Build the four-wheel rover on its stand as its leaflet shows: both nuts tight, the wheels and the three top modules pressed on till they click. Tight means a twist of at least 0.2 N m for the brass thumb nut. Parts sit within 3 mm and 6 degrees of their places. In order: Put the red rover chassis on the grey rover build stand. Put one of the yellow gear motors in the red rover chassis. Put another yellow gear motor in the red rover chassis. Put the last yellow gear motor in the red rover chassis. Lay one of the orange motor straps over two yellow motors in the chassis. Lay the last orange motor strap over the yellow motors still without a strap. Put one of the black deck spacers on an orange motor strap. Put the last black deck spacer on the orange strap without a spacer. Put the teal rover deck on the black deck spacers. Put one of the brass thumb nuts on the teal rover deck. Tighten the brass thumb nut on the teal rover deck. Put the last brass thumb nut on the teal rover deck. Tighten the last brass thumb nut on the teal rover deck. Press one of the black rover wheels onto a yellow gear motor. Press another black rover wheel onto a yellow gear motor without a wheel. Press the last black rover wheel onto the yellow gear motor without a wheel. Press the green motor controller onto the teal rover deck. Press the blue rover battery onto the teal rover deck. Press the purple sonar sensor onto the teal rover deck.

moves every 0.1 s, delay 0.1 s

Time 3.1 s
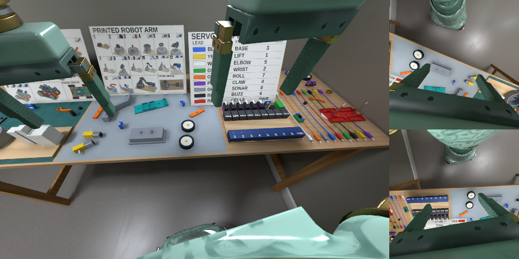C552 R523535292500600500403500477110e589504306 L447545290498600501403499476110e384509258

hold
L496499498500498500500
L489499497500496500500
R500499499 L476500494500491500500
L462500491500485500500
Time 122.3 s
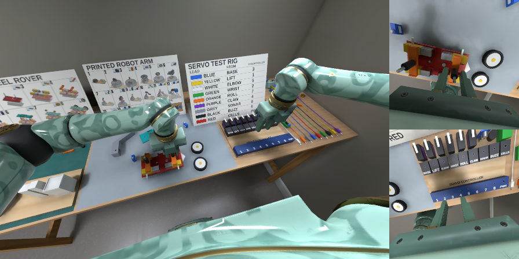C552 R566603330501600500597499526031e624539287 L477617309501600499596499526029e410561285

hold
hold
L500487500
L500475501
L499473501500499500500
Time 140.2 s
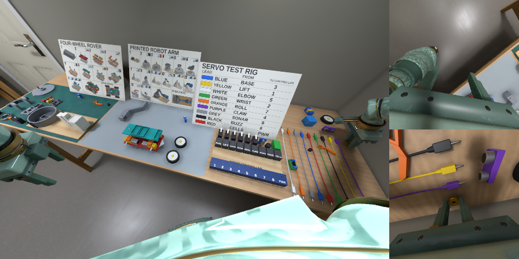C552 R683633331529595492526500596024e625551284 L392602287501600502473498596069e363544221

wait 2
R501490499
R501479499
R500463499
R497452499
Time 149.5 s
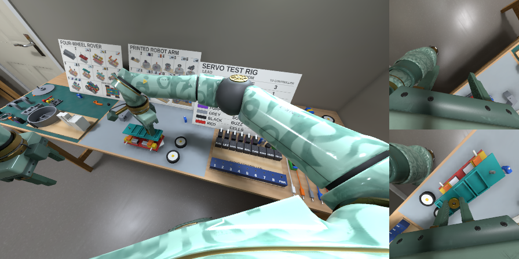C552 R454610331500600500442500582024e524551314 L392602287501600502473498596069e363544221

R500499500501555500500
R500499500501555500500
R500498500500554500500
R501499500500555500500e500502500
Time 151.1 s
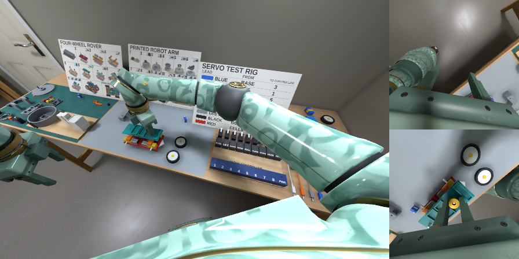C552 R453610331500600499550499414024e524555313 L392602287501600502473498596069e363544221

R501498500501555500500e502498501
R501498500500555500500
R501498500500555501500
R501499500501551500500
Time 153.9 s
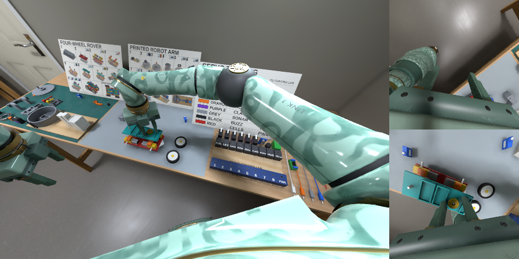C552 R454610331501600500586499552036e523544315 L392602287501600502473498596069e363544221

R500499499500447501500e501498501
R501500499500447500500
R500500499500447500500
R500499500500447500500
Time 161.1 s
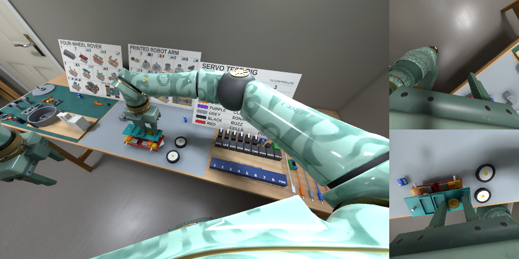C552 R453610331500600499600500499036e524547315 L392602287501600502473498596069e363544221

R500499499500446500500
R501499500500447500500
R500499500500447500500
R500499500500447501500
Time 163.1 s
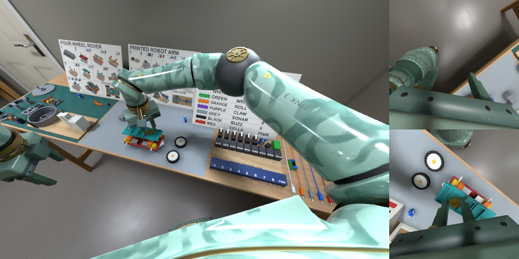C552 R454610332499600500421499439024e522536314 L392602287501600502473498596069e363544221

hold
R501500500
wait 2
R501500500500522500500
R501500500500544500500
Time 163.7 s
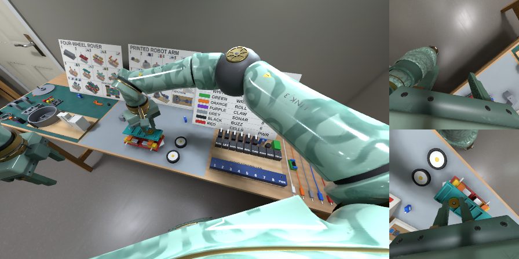C552 R454610332499600500420499440024e522537314 L392602287501600502473498596069e363544221

R501500500500554500500
R501500500500554500500e502508502
R501500500500554500500
R501500500500554500500
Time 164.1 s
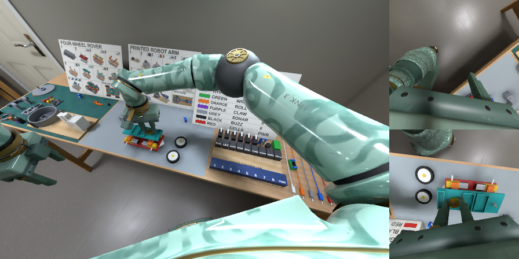C552 R454610332500600501401500512024e522538314 L392602287501600502473498596069e363544221

R501500500500554500500
R501500500500553500500
R501500500500553501500
R501500500500553501500
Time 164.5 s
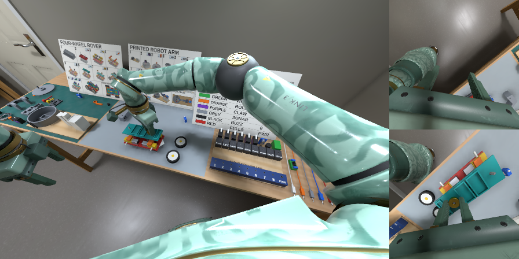C552 R454610331500600500439500579024e523540315 L392602287501600502473498596069e363544221

R501500500500554500500
R501499500500554500500
R501499500500554500500
R500499500500553500500
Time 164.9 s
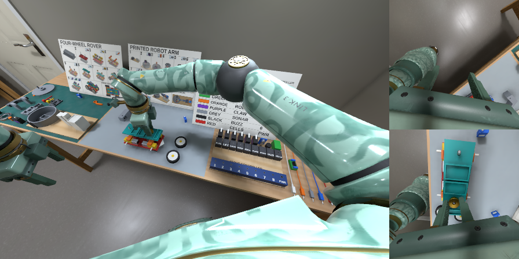C552 R454610331500600500513500599024e524541315 L392602287501600502473498596069e363544221

R500499500500553500500
R500500500500553500500
R500500500500553500500
R500500500500553500500e501509500
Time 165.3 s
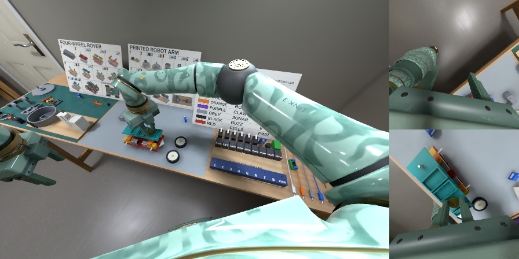C552 R454610331500600499579500561024e523544315 L392602287501600502473498596069e363544221

R501500500500553500500
R500500500500554500500
R500500500500554500500
R501500500500553500500
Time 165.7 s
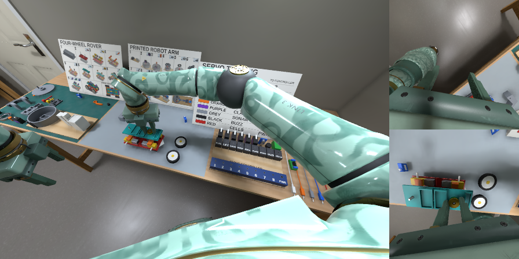C552 R453610331500600499599500486024e524547315 L392602287501600502473498596069e363544221

R501500500500553500500
R501500500500553500500
R500500500500553500500
R500500500500554501500e501512498
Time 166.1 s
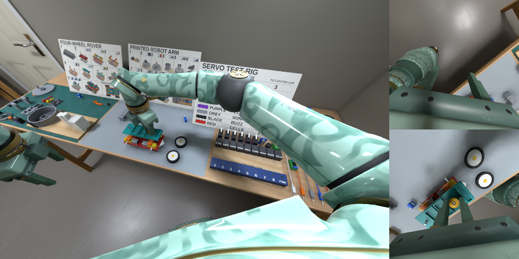C552 R453610332500600499561500420024e524549314 L392602287501600502473498596069e363544221

R500500500500554501500
R501500500500553500500
R501500499500553500500
R501500499500549500500
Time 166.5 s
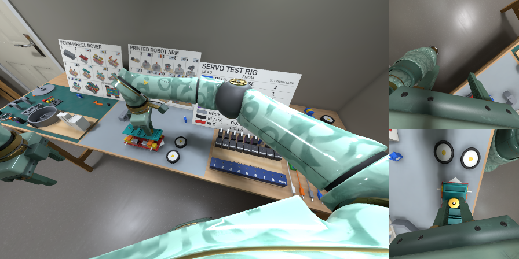C552 R453610332499600500486500401024e524554314 L392602287501600502473498596069e363544221

R501500499500531500500
R501500500500512500500
hold
hold
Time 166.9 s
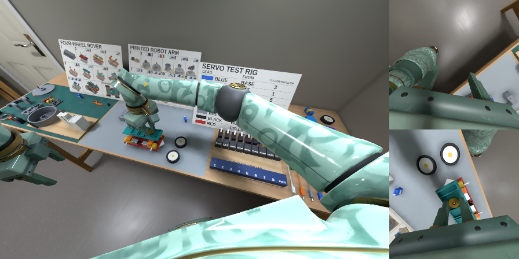C552 R454610332499600500450500413024e524555313 L392602287501600502473498596069e363544221

R501500499500499500514
R501500499500499500512
hold
hold
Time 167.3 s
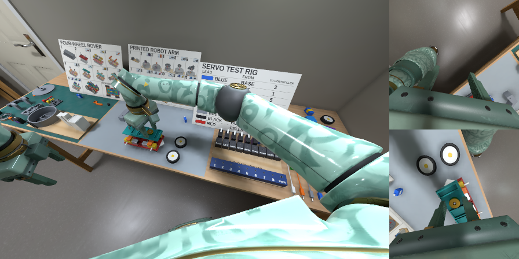C552 R454610332499600500450500413036e524556313 L392602287501600502473498596069e363544221

R500499500500500500500
R500500500
R500500500500496500500
R500500500500478500500
R500499500500459500500
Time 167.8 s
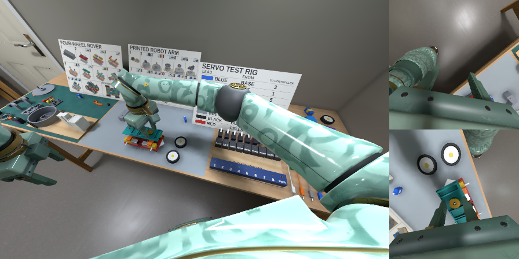C552 R453611332499600500462500407036e524555313 L392602287501600502473498596069e363544221

R500499500500449500500
R500499500500447500500
R500499499500447500500
R500499499500447500500
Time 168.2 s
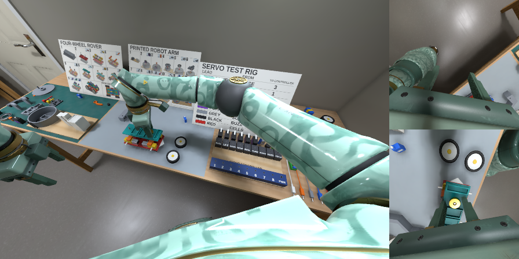C552 R453610332499600499537500407036e524551314 L392602287501600502473498596069e363544221

R501500500500447500500
R500500500500446500500e500497500
R500500500500447500500
R500500499500447500500
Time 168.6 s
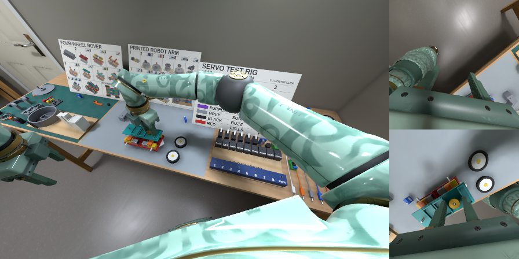C552 R453611331500600499592499461036e524549314 L392602287501600502473498596069e363544221

R501499500500447500500
R501499500500446500500
R501499500500446501500
R500499499500447501500
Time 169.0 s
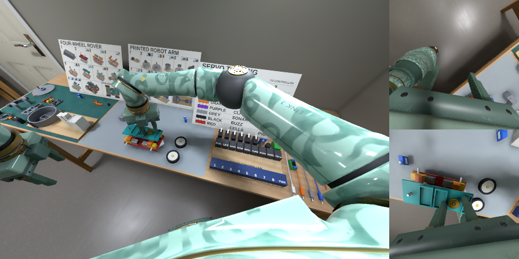C552 R454610331500600499592500538036e524545315 L392602287501600502473498596069e363544221

R500499499500447500500
R500499500500447500500
R501499500500447500500
R501499500500447500500
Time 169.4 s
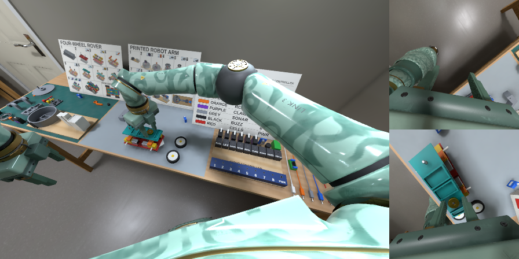C552 R454610331501600500538500592036e523542315 L392602287501600502473498596069e363544221

R501500500500447500500
R500500500500447500500
R500499500500447500500
R500499500500446500500
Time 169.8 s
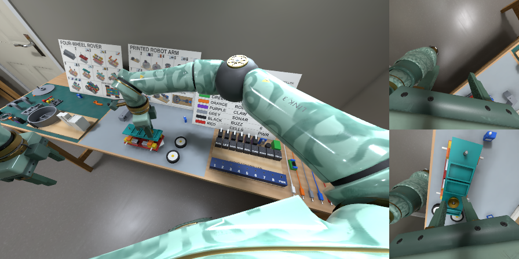C552 R454610331501600501462500592036e522540314 L392602287501600502473498596069e363544221

R500500499500446501500
R500499499500447500500
R501499500500447500500
R500499499500447500500e500500500
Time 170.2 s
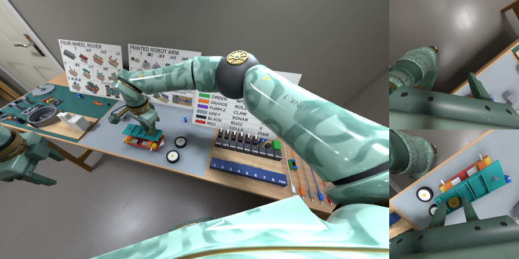C552 R454610332500600501407499538036e522538314 L392602287501600502473498596069e363544221

R500500499500447500500
R501500499500447500500
R500499500500447500500
R500499500500450500480
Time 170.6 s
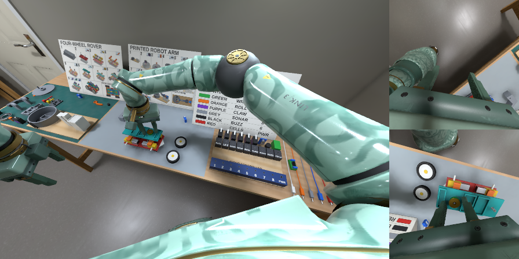C552 R454610332499600500408499461036e522537314 L392602287501600502473498596069e363544221

R500500500500468500500
hold
hold
R501500500500500500500
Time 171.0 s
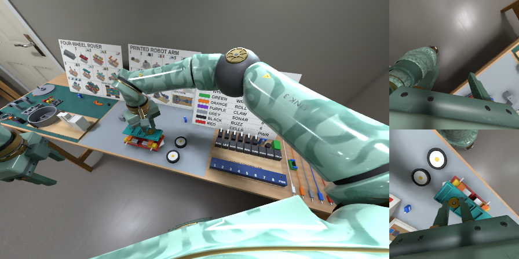C552 R454610332499600500422499437024e522537314 L392602287501600502473498596069e363544221

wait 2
R501500500500522500500
R501500500500544500500
R501500500500553500500
R501500500500554500500
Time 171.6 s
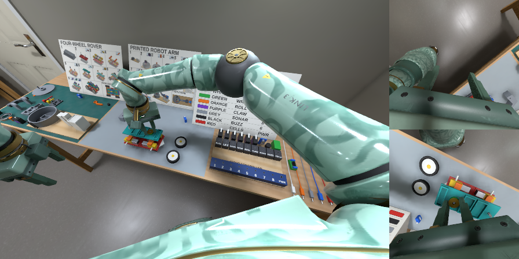C552 R454610332499600500402499482024e522537314 L392602287501600502473498596069e363544221

R501500500500554500500
R501500500500553500500
R501500500500553500500
R500500500500553500500e502507501
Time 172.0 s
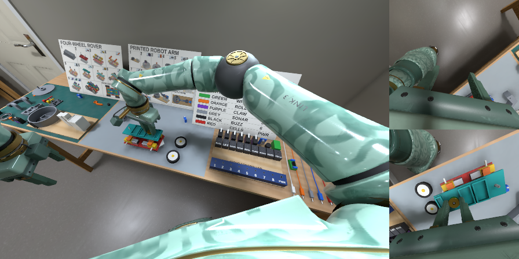C552 R454610332500600500418500557024e522539314 L392602287501600502473498596069e363544221

R500500500500554500500
R501500500500554500500
R501500500500553500500
R501500500501553500500
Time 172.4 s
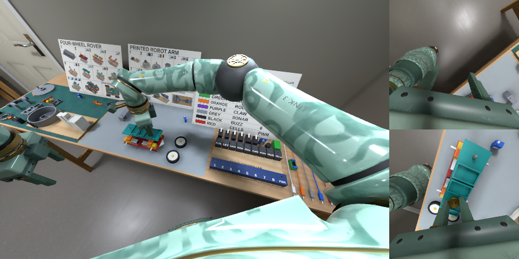C552 R454610331501600500483500599024e523541315 L392602287501600502473498596069e363544221

R500500500501554500500
R500499501500554500500
R501499501500553500500
R501499500501553500500
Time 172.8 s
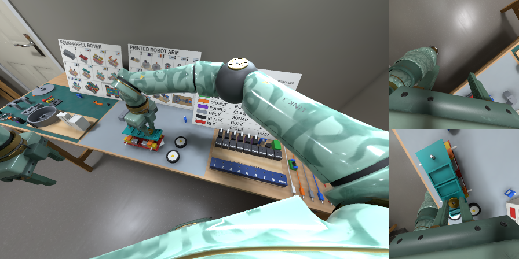C552 R454610331501600499558500582024e523542315 L392602287501600502473498596069e363544221

R500499500501553500500e502508500
R500499501501554500500
R501499501500554500500
R501500500500553500500
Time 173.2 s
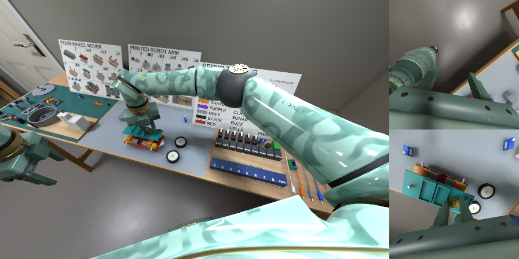C552 R453610331500600499599500516024e524546315 L392602287501600502473498596069e363544221

R501500500500553500500
R501500500500553500500
R500500500500553500500
R500500499500554500500
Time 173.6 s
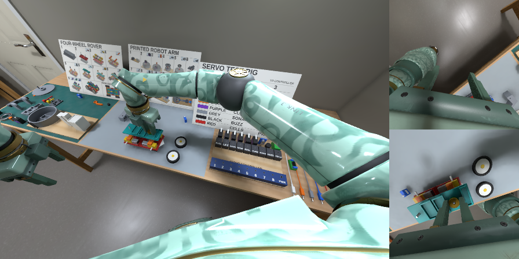C552 R453610332500600499581499442024e524548315 L392602287501600502473498596069e363544221

R501500499500554500500
R501500500500553500500e502512499
R501500500500553500500
R501500500500554500500
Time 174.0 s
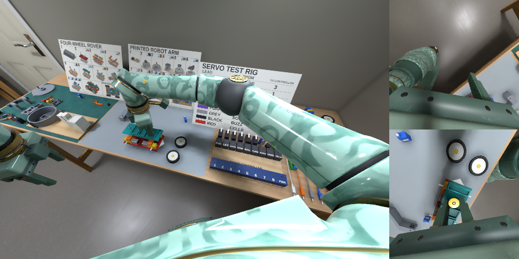C552 R453610332500600499516499401024e524552314 L392602287501600502473498596069e363544221

R501500500500553500500
R500499500500549501490
R500499500501531501500
R501499500500512500500
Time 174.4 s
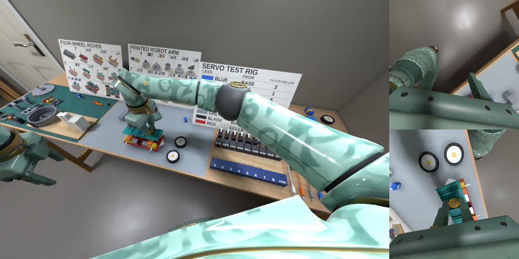C552 R454610332499600500452499412024e524555313 L392602287501600502473498596069e363544221

hold
hold
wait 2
R501499500501500500515
R501499500501500500512
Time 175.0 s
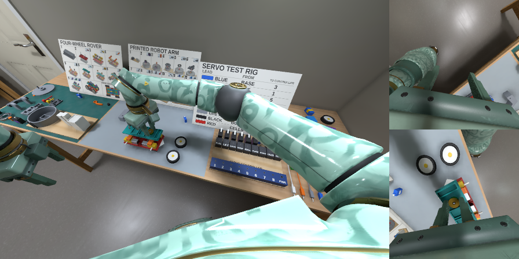C552 R454610332499600500450499413033e524555313 L392602287501600502473498596069e363544221

hold
hold
R500500499500488500500
R500500499500467500500
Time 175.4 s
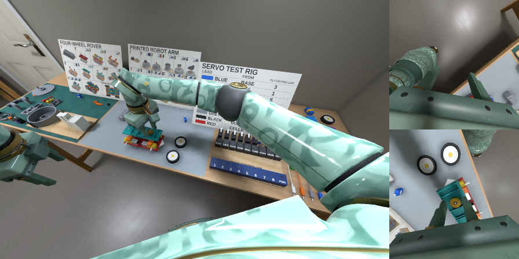C552 R454610332499600500456500410036e524555314 L392602287501600502473498596069e363544221

R500500499500452500500
R500499499500447500500
R500499499500447500500
R500499500500447500500
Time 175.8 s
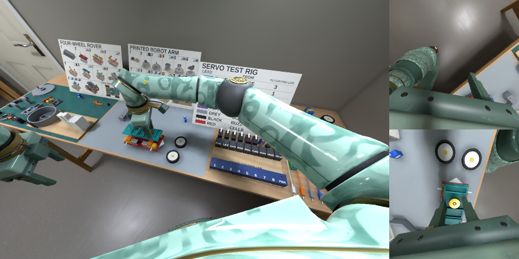C552 R453610332499600500528500404036e524551314 L392602287501600502473498596069e363544221

R501500500500447500500
R501499500500447500500
R500499500500447500500
R500499500501447500500
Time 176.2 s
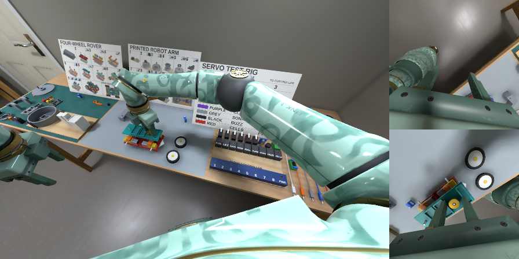C552 R453610331500600499588500452036e524547315 L392602287501600502473498596069e363544221

R500500499501447500500
R500500500500446500500
R500500500500446500500e499497500
R501499500500447500500
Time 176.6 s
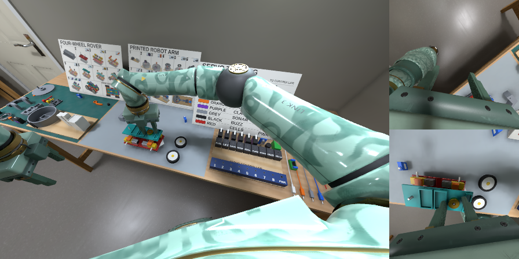C552 R453610331501600500596500529036e523545315 L392602287501600502473498596069e363544221

R501499500500447500500
R500499500500447500500
R500500499500447500500
R500499499500447500500
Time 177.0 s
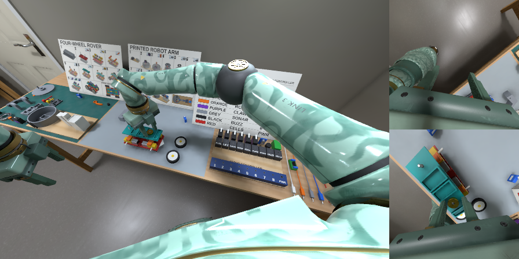C552 R454610331501600500548500588036e523542315 L392602287501600502473498596069e363544221

R501499499500447500500
R500499500500447500500
R500499500500447500500
R500499500500446500500
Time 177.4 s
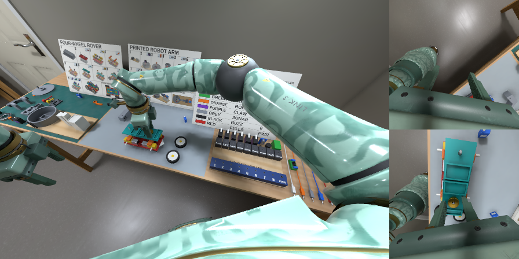C552 R454610331501600501472499596036e523540314 L392602287501600502473498596069e363544221

R501500499500446500500
R501500499500447500500
R501500500500447500500
R500499500500447500500
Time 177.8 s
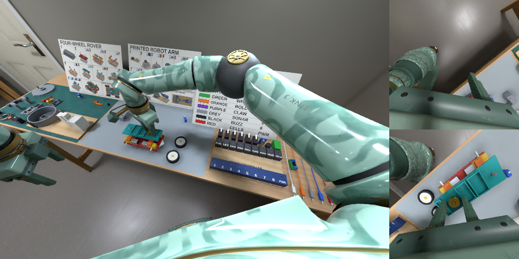C552 R454610332500600501412499547036e522538314 L392602287501600502473498596069e363544221

R500499500500447500500
R500499499500446500500
R500499499500447500500
R500500499500447499500
